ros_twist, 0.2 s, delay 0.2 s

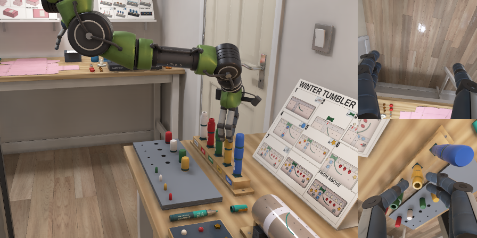R 583 -282 117, 0 -1 -100, -71 -70 1, 30, tips 0 -24 145, 12 23 146, -12 23 147. L 253 741 238, 0 0 -100, -100 0 0, 126, tips 0 75 145, 12 -74 147, -12 -74 147. Base. Camera 72 -1178 519, 34 88 -33, 93 -36 2

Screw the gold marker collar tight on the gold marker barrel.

right_twist: {linear: {x: 0.002, y: 0.001, z: 0.001}, angular: {x: -0.01, y: 0.00, z: 1.36}}
right_gripper: {position: 0.030}
right_thumb: {thumb_x: 0.000, thumb_y: 0.000, thumb_z: 0.000}
right_index: {index_x: 0.000, index_y: 0.000, index_z: 0.000}
right_middle: {middle_x: 0.000, middle_y: 0.000, middle_z: 0.000}
left_twist: {linear: {x: 0.000, y: 0.000, z: 0.000}, angular: {x: 0.00, y: 0.00, z: 0.00}}
left_gripper: {position: 0.126}
left_thumb: {thumb_x: 0.000, thumb_y: 0.000, thumb_z: 0.000}
left_index: {index_x: 0.000, index_y: 0.000, index_z: 0.000}
left_middle: {middle_x: 0.000, middle_y: 0.000, middle_z: 0.000}
cmd_vel: {linear: {x: 0.000, y: 0.000}, angular: {z: 0.00}}
